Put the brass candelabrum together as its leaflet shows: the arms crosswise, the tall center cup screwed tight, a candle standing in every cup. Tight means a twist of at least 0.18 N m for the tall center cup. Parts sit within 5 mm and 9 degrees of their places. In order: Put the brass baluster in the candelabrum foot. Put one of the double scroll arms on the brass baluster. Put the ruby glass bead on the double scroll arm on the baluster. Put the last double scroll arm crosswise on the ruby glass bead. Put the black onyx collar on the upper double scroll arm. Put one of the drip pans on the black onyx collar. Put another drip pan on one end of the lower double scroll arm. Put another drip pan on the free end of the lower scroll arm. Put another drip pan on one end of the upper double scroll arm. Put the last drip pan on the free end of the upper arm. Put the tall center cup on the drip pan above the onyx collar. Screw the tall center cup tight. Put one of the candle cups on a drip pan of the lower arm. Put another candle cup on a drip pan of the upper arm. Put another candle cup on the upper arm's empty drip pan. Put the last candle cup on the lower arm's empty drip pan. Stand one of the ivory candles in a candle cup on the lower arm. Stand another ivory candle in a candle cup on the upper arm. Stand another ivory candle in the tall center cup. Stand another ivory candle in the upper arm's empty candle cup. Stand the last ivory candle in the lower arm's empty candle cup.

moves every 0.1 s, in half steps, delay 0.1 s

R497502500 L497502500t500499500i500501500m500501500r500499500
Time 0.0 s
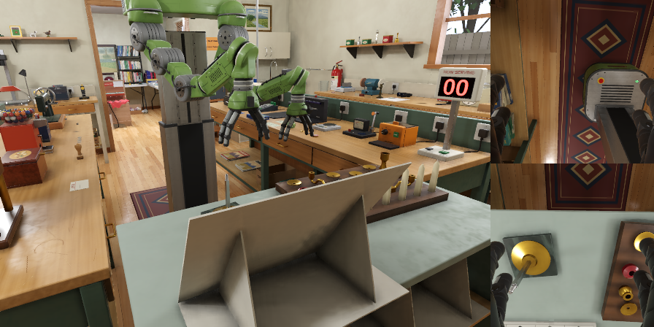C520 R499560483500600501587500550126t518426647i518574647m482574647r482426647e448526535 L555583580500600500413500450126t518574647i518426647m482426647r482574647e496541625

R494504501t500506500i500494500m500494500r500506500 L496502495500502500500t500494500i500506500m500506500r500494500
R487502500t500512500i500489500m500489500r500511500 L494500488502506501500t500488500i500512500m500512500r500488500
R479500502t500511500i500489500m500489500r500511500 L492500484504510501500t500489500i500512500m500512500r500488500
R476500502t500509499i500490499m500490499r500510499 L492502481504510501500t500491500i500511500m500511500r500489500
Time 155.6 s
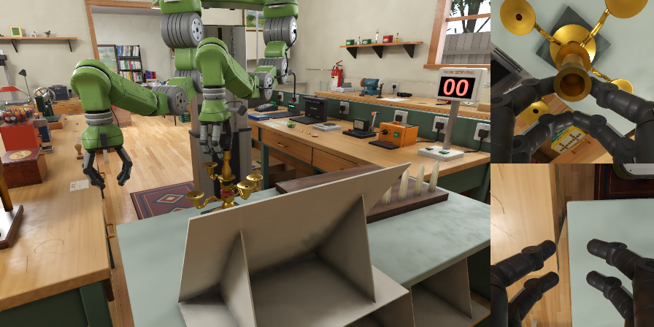C520 R412573430500600501589500546029t518477647i518522647m482522647r482478647e437533500 L481562451500600500457500410019t519517645i518482645m482496640r482505641e510525518

L513498513498588499500
L512498508498564499500
L508498503500536500500
hold
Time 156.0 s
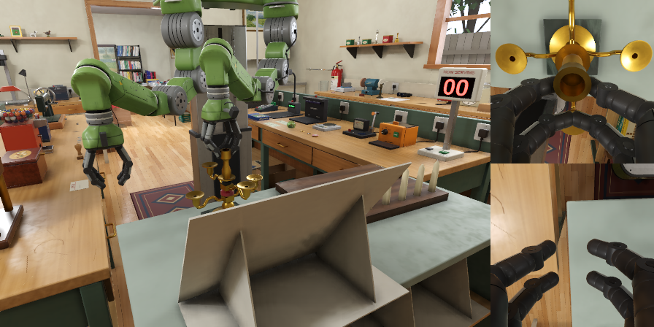C520 R412573430500600501589500546029t518477647i518522647m482522647r482478647e437533500 L483562453500600500414500449019t519517645i518482645m482496640r482505641e511528520

hold
Lt500474487i500537479m500525484r500475484
Lt500491497i500514496m500509496r500490496
Lt500501500i500500501m500500501r500500501
Lt500501500i500499500m500499500r500501500
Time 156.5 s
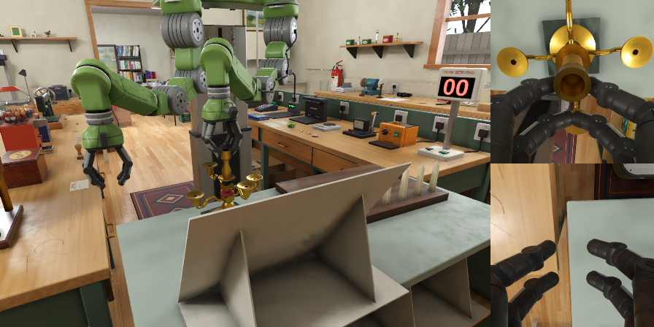C520 R412573430500600501589500546029t518477647i518522647m482522647r482478647e437533500 L483562453500600500413500451021t519518645i518481646m482495641r482506642e511528520

Lt500501499i500499499m500499499r500501499
Lt500501500i500499499m500499499r500501499
Lt500506500i500496499m500492501r500508501
Lt500508501i500495500m500486503r500513503
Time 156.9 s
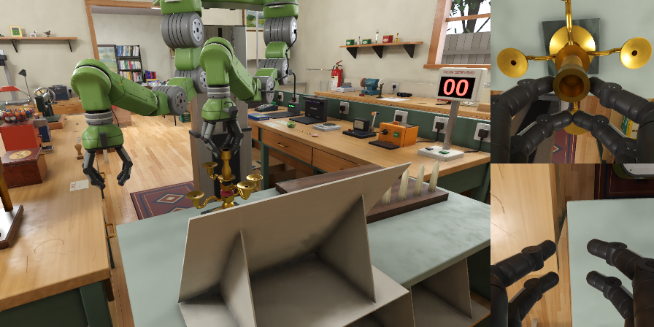C520 R412573430500600501589500546029t518477647i518522647m482522647r482478647e437533500 L483562453500600500413500450027t519520645i518477646m482493641r482508642e511528520

Li500494500m500484504r500514504
Lt500502501i500498501m500488504r500511503
L499502504500496500500m500492503r500507502
L497502501500478500500m500496501r500504501
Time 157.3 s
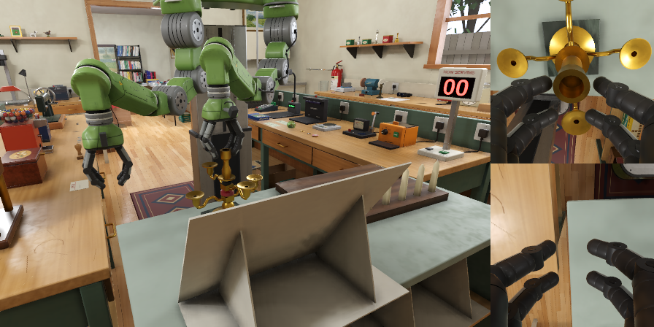C520 R412573430500600501589500546029t518477647i518522647m482522647r482478647e437533500 L483562453500600500413500450039t519527646i518473646m482477646r482523646e511528520

L492502497500452500500
L491500492500422500500m500499500
L491502489500400500500m500499500r500501500
L494502484498390499500
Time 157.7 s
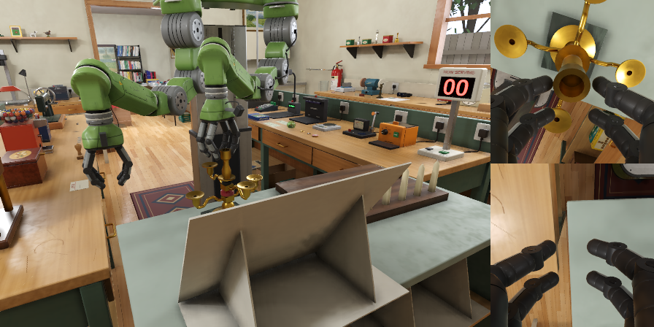C520 R412573430500600501589500546029t518477647i518522647m482522647r482478647e437533500 L481562451500600501442501418037t519527646i518473647m482474646r482526646e511526519

L495502482498388499500
L499500480500386500500
L504500483499386502500
L508500484497388501500
